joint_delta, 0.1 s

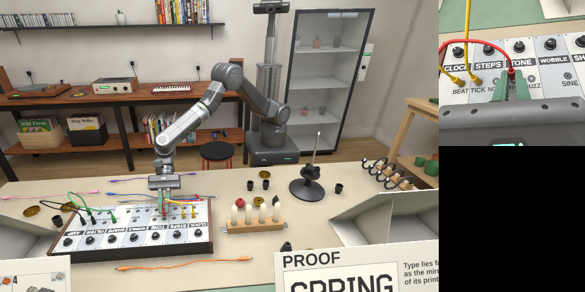R joints 52 62 51 56 47 -85, 587 -532 93, 78 1 -63, 1 -100 0, 10. Torso joints 455. Base. Camera 1175 -364 668, -87 4 -49, 6 100 -2

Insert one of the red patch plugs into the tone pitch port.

R500505500504497495490 B500500500
